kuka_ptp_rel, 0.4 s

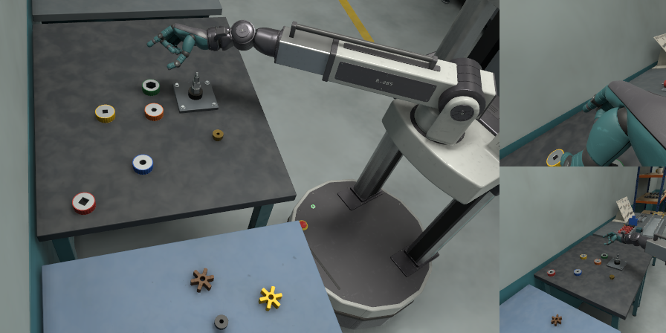R joints 47 87 118 55 -21 2, 663 -517 179, 86 10 -50, 25 -94 25, 43, tips 15 5 122, 15 90 122, 6 36 87, -9 31 78, -19 32 70. Torso joints 615. Base. Camera 1112 387 1015, -43 -44 -78, -83 54 15

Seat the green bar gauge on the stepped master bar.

PTP_REL {A1 5.73, A2 -2.75, A3 56.5, A4 -3.40, A5 -11.79, A6 0.62}
